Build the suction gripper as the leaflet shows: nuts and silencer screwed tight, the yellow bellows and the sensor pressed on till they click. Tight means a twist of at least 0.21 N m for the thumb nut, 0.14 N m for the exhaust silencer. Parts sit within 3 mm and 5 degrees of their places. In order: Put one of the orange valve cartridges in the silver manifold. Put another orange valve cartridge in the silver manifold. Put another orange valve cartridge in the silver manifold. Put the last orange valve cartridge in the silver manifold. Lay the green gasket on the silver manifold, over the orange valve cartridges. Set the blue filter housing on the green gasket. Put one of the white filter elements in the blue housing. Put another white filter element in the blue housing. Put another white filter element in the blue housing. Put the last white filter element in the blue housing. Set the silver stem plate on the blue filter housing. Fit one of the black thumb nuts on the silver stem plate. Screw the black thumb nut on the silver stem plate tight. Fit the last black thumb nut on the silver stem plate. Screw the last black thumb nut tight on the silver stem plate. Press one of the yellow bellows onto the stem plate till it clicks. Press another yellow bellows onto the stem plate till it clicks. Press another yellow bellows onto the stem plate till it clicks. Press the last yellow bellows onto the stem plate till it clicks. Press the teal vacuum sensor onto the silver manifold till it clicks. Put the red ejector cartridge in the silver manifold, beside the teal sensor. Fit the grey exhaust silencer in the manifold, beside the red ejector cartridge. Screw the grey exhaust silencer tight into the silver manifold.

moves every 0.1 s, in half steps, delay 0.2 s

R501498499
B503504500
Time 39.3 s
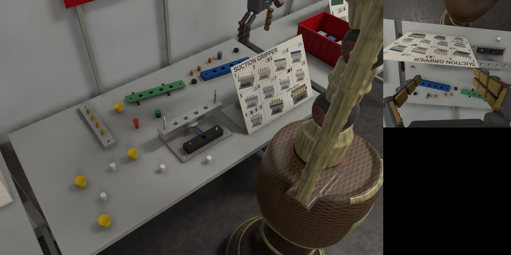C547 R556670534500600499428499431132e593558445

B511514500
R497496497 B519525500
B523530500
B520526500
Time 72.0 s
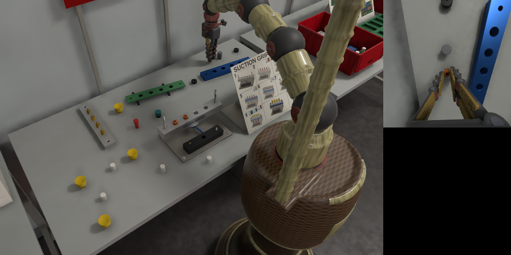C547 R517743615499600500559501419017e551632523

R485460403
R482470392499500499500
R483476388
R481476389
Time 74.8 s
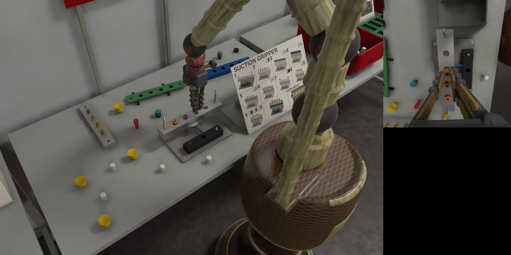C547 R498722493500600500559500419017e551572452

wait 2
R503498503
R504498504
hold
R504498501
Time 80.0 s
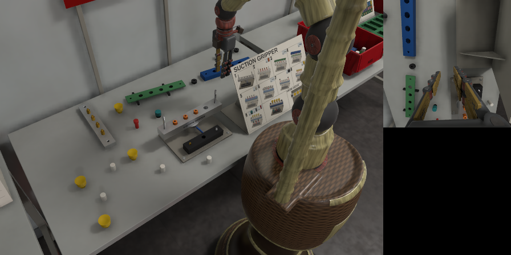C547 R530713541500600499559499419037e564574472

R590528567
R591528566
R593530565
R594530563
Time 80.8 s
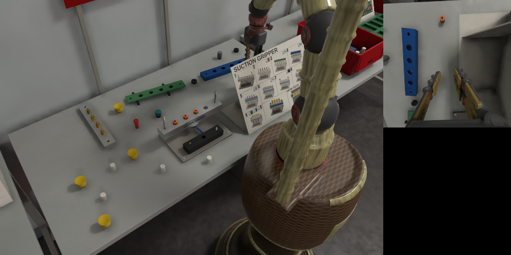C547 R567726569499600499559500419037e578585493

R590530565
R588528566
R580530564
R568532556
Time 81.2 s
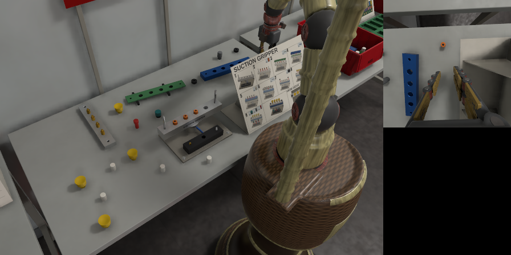C547 R585732583499600499559500419037e586595504

R549532541
R531526525
R515518511
R507508504
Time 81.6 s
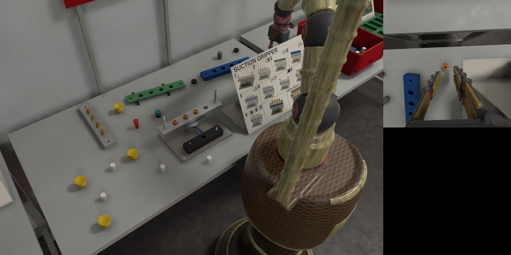C547 R596739593499600499559500419037e592603511

R503502500
hold
hold
hold
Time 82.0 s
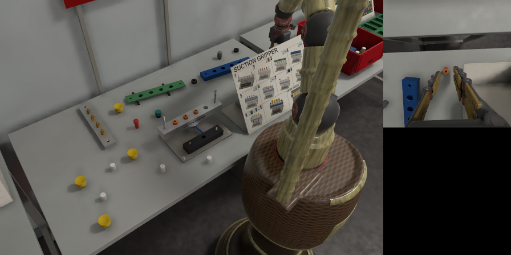C547 R597740594500600500559500419037e592605512

hold
R498496496
R497496495
R497496495
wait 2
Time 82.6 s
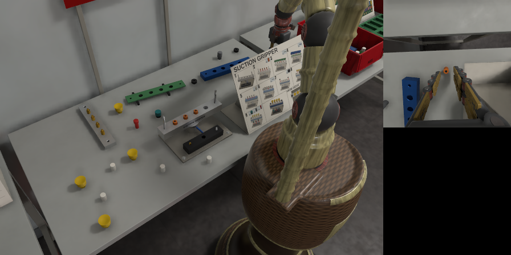C547 R597740594500600500559500419037e592605512

R498498496500500500491
R497504497
R496516499
R494528500
R496530499
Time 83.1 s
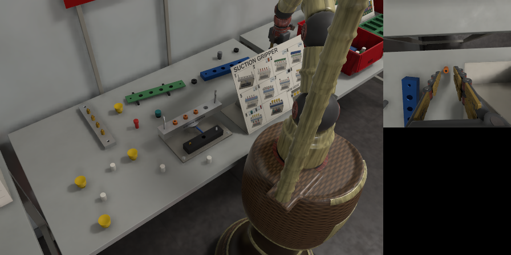C547 R596741594500600500559500419035e592606513

R499524499
R500514497
hold
R500496497
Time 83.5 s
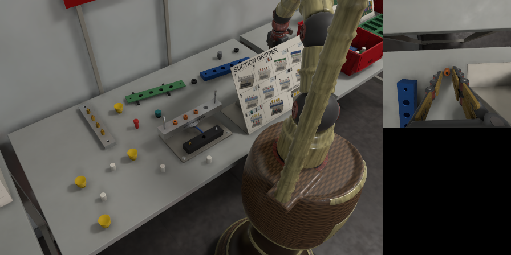C547 R596748594500600500559500419028e592609515

hold
hold
R500496497500500500483
hold
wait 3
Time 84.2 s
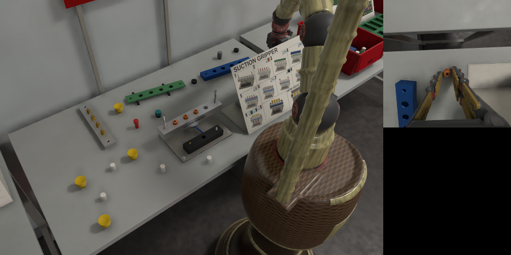C547 R596748594500600500559500419028e592609515

hold
hold
hold
R500496497500500500493
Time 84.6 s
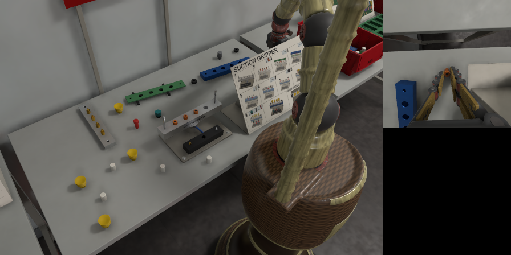C547 R596748594500600500559500419017e592609515

R500492497500500500504
R500486497
R496468496500504500500
R487450494500508500500
R464442486501522499500
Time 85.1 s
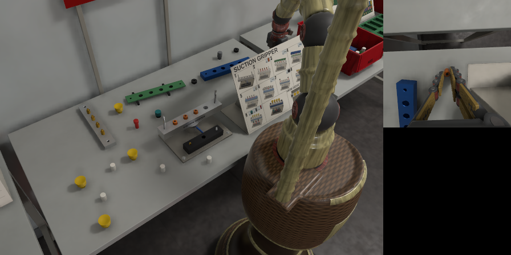C547 R595746594500600500558500418017e591608514

R442448478500536500500
R426460471500548500500
R422468470500554500500
R422474464499556501500
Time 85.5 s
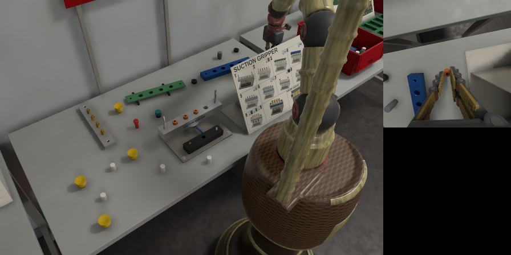C547 R585736590500600500538500407017e586600508

R423472463499556501500
R424472462500556503500
R424472459501556501500
R428474454500556500500
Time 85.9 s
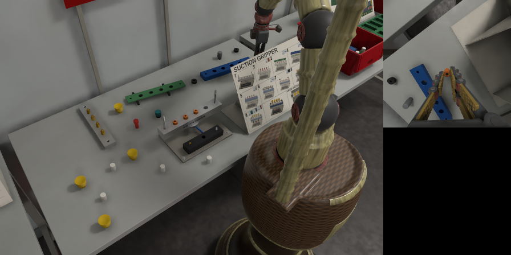C547 R569731583501600500498500400017e578594503

R430472453499558501500
R431472451499558501500
R432472450500558503500
R435472447499558501500
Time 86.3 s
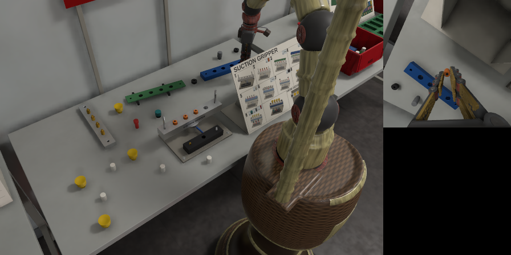C547 R554726574501600500458501409017e571588495

R438470444500558500500
R440472441500558500500
R442474439499558501500
R444474436499560501500
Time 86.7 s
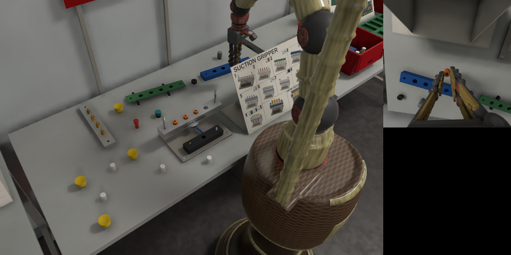C547 R541721563501600501425501434017e566583487

R446472435499560501500
R448472432500558503500
R451472432500558503500
R454472429499558501500
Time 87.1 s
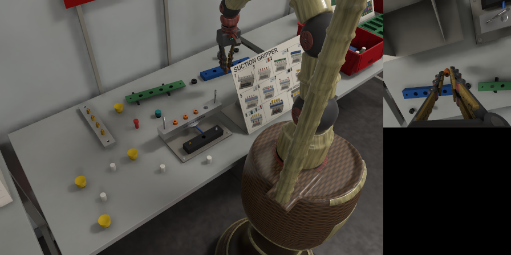C547 R530716550501600500405501470017e562578477

R457472429499558501500
R459472426499558501500
R462472423499558501500
R465474423499556501500
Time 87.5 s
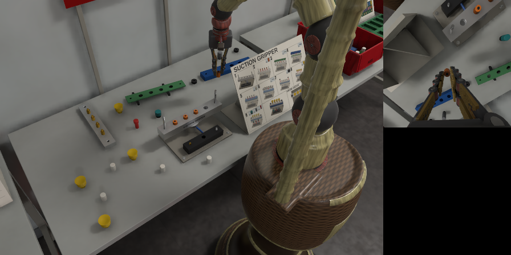C547 R521711535500600501401500511017e561572467

R468476422499556501500
R470480419497556500500
R472488418497556500500
R475512421499554501500
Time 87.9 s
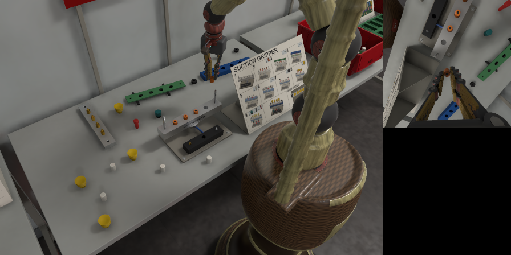C547 R514706519501600500413500550017e562568456

R479536425499550501500
R486556441499538501500
R491562459499526501500
R497552476499516501500
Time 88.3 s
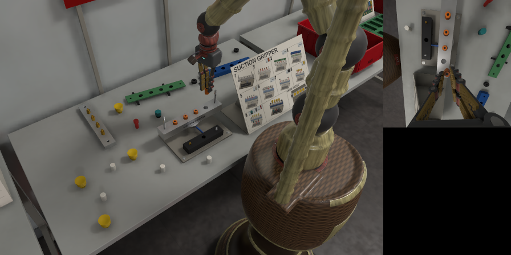C547 R509713504501600500435500576017e559568452

R501534487500508503500
R503516494500504503500
R503506497
hold
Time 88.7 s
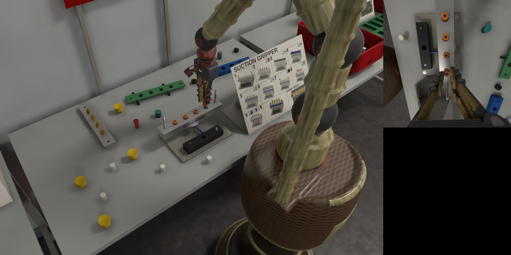C547 R508721501500600500441500581017e556571454

R503498500
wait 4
R506496503
hold
hold
